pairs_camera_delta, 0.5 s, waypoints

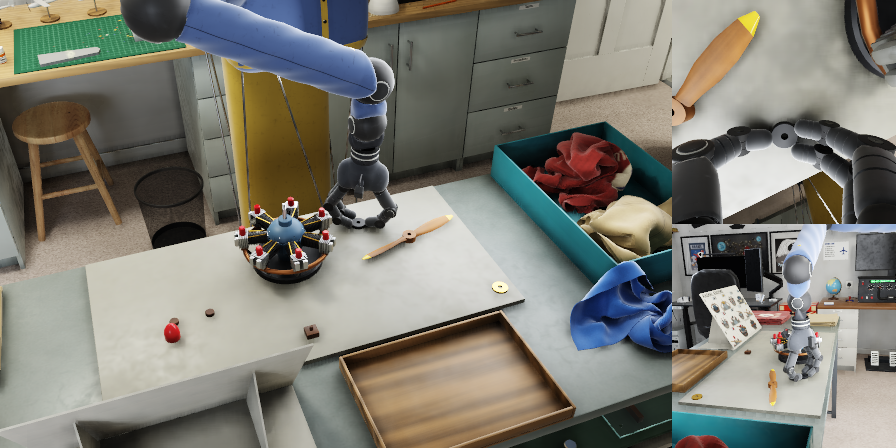R 52 -1 1611, -5 78 63, -98 -17 14, 23, tips 0 -25 158, 15 21 160, -15 20 160. Base. Camera 1014, -1 -78 -62

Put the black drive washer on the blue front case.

position x=-1 y=-17 z=-13 rotation rx=+0.1 ry=+0.1 rz=-0.2 grip=-15 thumb thumb_x=+0 thumb_y=+5 thumb_z=-1 index index_x=+0 index_y=-6 index_z=-2 middle middle_x=+0 middle_y=-3 middle_z=-2 | base forward=+0 left=+1 turn_left=+0.0
